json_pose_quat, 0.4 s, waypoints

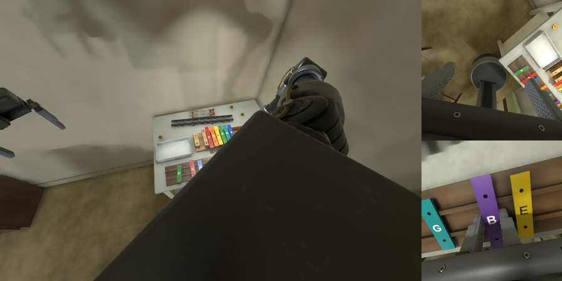R 194 -483 35, 0 0 -100, -57 -82 0, 24. L 590 102 503, 0 0 -100, 0 -100 0, 110. Base. Head -49 57. Camera 96 -53 818, 36 -41 -84, -75 -66 0
{"right": {"position": [0.194, -0.483, 0.035], "rotation": [0.000, 0.954, -0.300, 0.001], "gripper": 0.024}, "left": {"position": [0.590, 0.102, 0.503], "rotation": [0.000, -1.000, 0.000, 0.000], "gripper": 0.110}, "base": [0.000, 0.000, 0.000], "head": [-0.851, 1.001]}

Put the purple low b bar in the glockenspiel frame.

{"right": {"position": [0.196, -0.483, 0.076], "gripper": 0.000}, "head": [-0.849, 1.001]}
